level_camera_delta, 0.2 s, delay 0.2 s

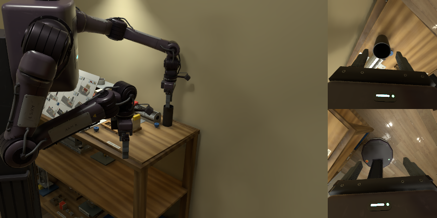R -110 588 959, 0 100 0, 21 0 -98, 110. L 64 633 1494, 1 100 0, -16 0 -99, 73. Base. Camera 776, 2 41 91, 100 -6 0

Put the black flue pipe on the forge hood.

R500500500500500500500 L500517501500500501500 B500500500
